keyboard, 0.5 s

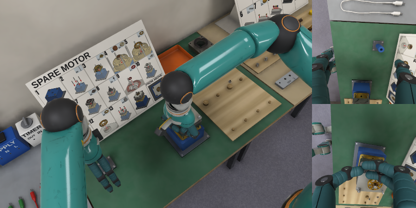R 2 651 347, 2 99 10, -75 -5 66, 0, tips 0 -9 129, 12 4 128, -12 10 131. L -217 607 237, 0 100 0, -57 0 82, 126, tips 0 76 146, 12 -74 147, -12 -74 147. Base. Camera 778, -9 82 56, 99 11 0

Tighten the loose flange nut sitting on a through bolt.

R> d6 s1 k1 q62 l6 z7 thumb 0 -2 0 index 0 6 1 middle 0 2 0 L> x1
